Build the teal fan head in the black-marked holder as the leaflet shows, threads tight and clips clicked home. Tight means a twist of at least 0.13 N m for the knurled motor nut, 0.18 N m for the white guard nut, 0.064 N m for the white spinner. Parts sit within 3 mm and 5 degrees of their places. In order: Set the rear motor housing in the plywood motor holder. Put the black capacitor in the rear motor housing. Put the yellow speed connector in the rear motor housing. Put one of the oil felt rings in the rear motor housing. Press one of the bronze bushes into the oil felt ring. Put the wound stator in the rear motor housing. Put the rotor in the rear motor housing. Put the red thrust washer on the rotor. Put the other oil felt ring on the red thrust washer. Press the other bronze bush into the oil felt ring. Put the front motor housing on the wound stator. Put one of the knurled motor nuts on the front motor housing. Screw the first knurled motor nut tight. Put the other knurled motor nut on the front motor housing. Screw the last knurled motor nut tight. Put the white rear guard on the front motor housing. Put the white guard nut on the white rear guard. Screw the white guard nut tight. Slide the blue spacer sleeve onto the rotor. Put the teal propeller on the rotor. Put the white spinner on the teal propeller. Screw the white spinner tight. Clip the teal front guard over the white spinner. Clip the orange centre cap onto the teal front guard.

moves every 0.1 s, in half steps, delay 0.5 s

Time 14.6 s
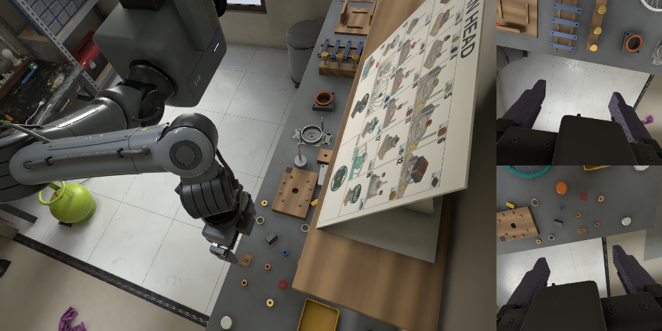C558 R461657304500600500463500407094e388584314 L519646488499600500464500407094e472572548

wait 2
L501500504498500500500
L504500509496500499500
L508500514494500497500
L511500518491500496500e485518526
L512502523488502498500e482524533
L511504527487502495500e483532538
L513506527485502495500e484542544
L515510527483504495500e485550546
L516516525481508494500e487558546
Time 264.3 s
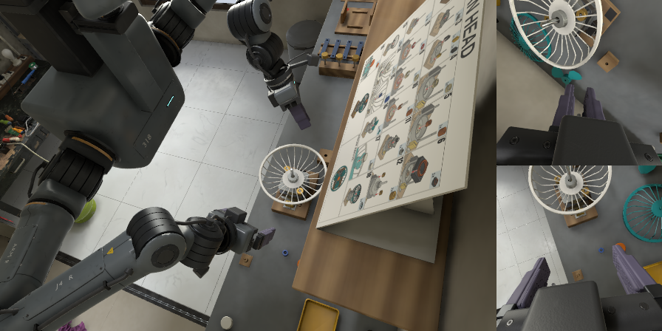C558 R463674316526586543585500448094e377610253 L500671383531587462481545587032e486599482

L491528547493442560500
L492526541497454546500
L495518526498472530500
L498508510500490512500
L500502502500498502500
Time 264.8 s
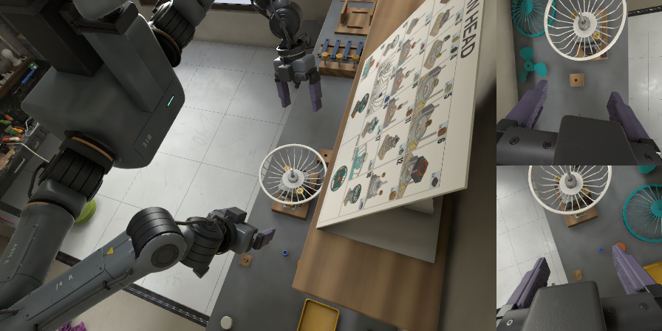C558 R464674316526586543585500448094e377610253 L498670395501589454412522542093e480610500

hold
hold
R501514472497510506469
R505532442496522509500
R507544418495532513500
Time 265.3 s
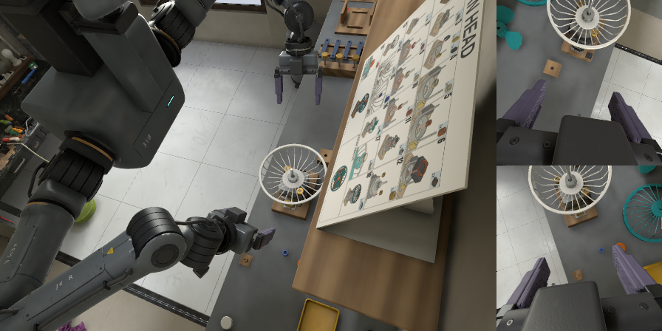C558 R464674316526587543585500448094e377610253 L497674401490587452402500519093e477616505

R509552398493540515500e492512497
R512558390491544515500e496510497
R512558390491544515500e505512497
R512558392492544513500e509514498
R512558392492544511500e509524496
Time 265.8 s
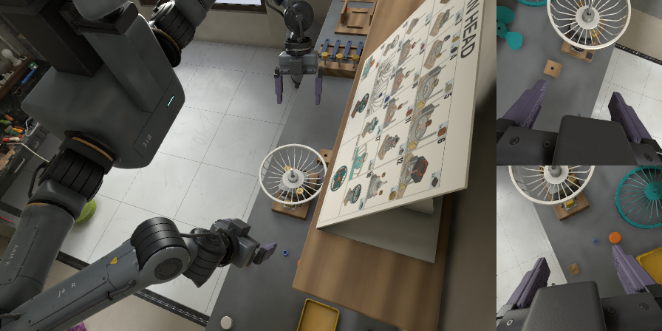C558 R464680305526589537576504435094e376612252 L497674401491587452402500519093e477616505

R511558388490544508500 L500500500
R509556384491544506500
R511556388491544504500
R511556396491544502500
R509546416493536503500
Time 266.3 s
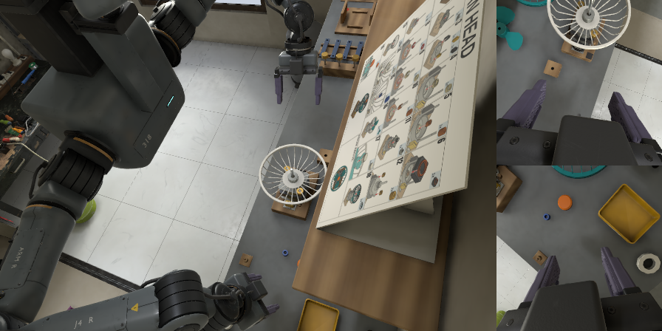C558 R468696274526595519542507410063e377617251 L497674401491587452402500519093e477616505

R507532438494526501500
R506514467496514499500
R502504490
hold
hold
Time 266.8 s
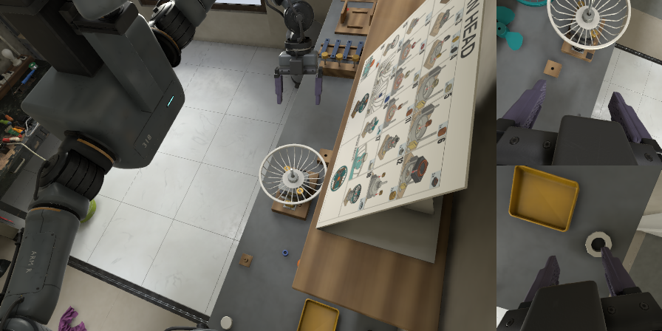C558 R470711245525597502504502400063e382622251 L497674401491587452402500519093e477616505

R508524499
R516546499
R516550501
R514538503
R506520501 L500500500
R502506500
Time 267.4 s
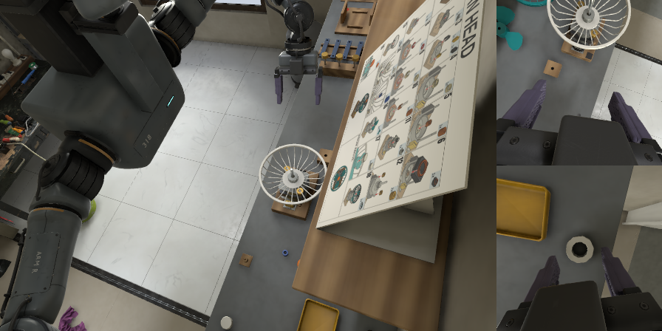C558 R471714241526597499497500400063e384624251 L497674401491587452402500519093e477616505

hold
R500500500500500500460
R500500500500500500460
R500500500500500500460
R500500500500500500460
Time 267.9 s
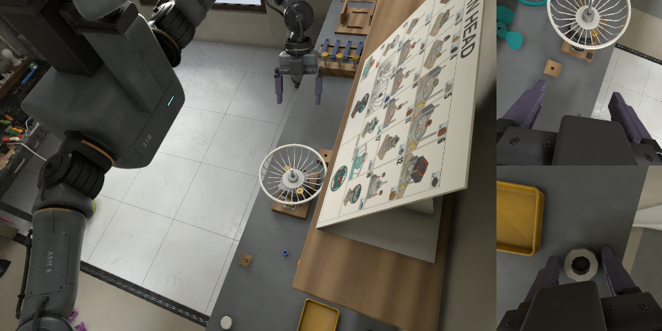C558 R474724241526597499497500400063e389627252 L497674401491587452402500519093e477616505

R500500500500500500490
R500500500500500500490
R500500500500500500490
hold
hold
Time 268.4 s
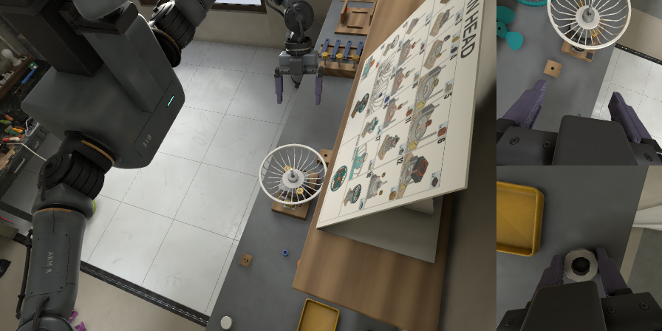C558 R474724241526597499497500400048e389627252 L497674401491587452402500519093e477616505

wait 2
R500482502
R501464508
R506454536
R510454569500496500500
R511454592500494500500
R511452604500494500500
R511450606500494502500
R511450604500494502500e530470512
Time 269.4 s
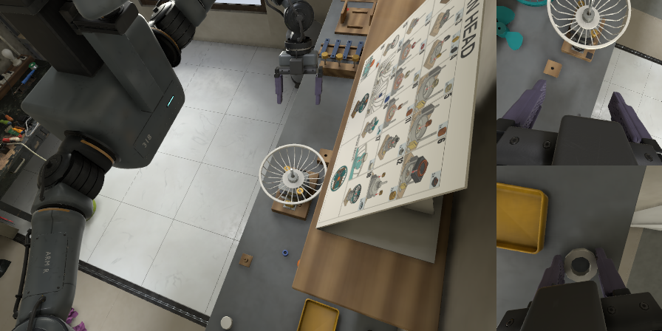C558 R474719243526597499497500400047e387625252 L497674401491587452402500519093e477616505

R513452606502492500500e534468514
R514454608504492501500e541470518
R516460611504494501500e549472521
R518464613502494500500e556474527
R516468611500494500500e559474531
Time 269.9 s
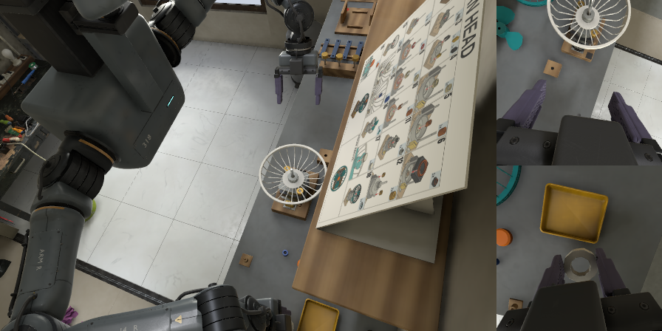C558 R477705270526597499502499400047e391619253 L497674401491587452402500519093e477616505

R516468609500496500500e564468540
R518468609500496500500
R516472609
R516472609500498500500
R516470611500496500500e565470567
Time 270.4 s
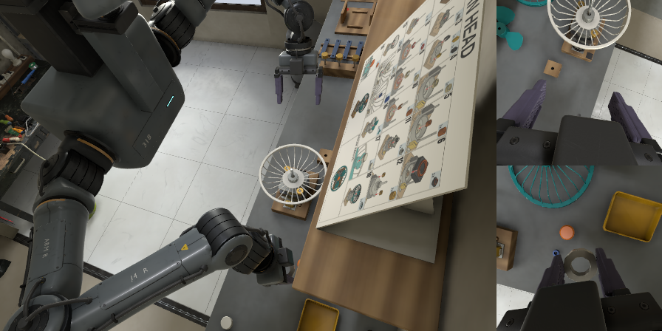C558 R481693301526597503509500400047e405611260 L497674401491587452402500519093e477616505

R516470613500496500500e561468574
R514472610500496500500e557474576
R511478592e544474569
R510490569e526468558
R506516536e516486534
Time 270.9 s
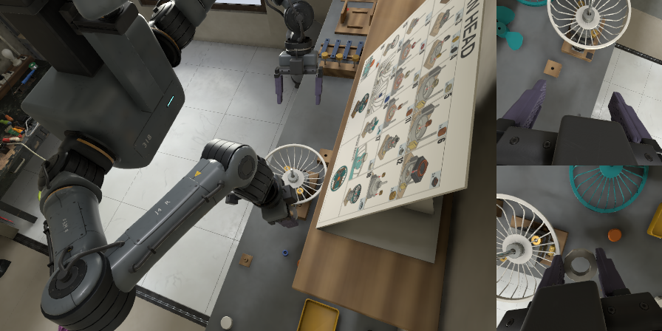C558 R486685331526597503512500401047e424603276 L497674401491587452402500519093e477616505

R504538509e513512508
R502548498e511526496
R500544498e509524496
R498528500500498500500
hold
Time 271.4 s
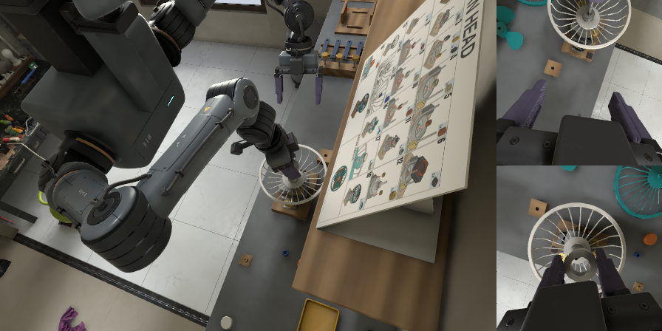C558 R489680356526597503514499401047e435596293 L497674401491587452402500519093e477616505

hold
hold
R500512498
R503524496
R502520498
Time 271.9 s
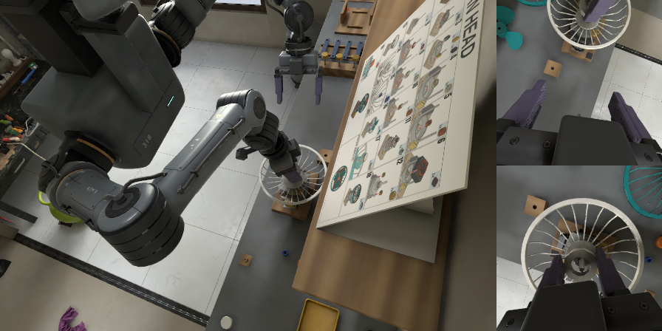C558 R490690356525597503515500401047e437601293 L497674401491587452402500519093e477616505

hold
hold
hold
R498500498
R498504498
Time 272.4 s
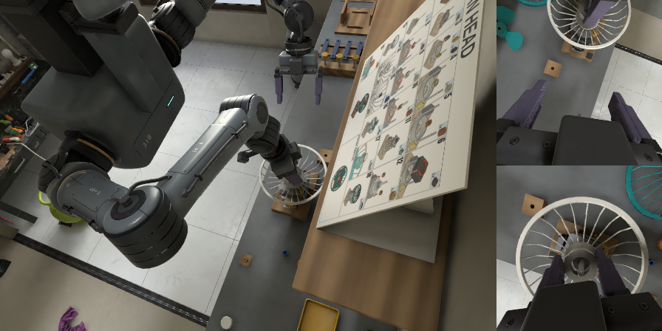C558 R490694356525597504515500401047e438603292 L497674401491587452402500519093e477616505

R500510498
R502514500
R502514500
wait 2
R502502500
R502494500
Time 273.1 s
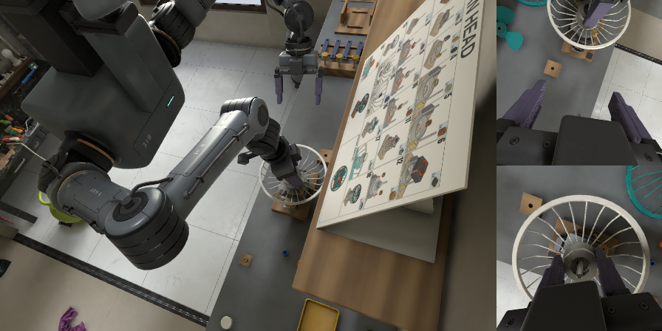C558 R490694356525597504515500401047e438604292 L497674401491587452402500519093e477616505

R502492502
R500496502
R500502500
R500502500
hold
hold
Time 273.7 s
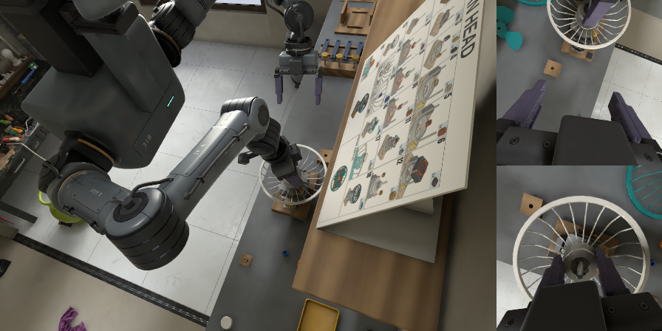C558 R490694356525597504515500401047e438603292 L497674401491587452402500519093e477616505

R500502500
R500504500
R498510500
R498512500
R498512500
hold
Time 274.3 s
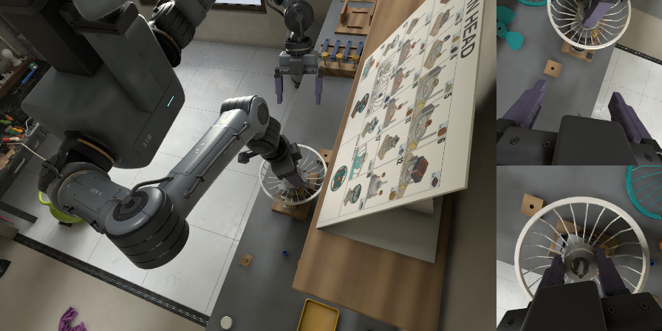C558 R490694356525597503515500401047e438604292 L497674401491587452402500519093e477616505

hold
R498500500
R498492500
hold
hold
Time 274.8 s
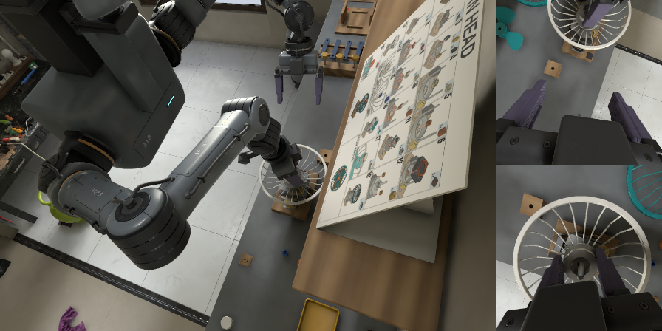C558 R490694356525597504515500401047e438604292 L497674401491587452402500519093e477616505

R500500500
hold
hold
hold
R500502500
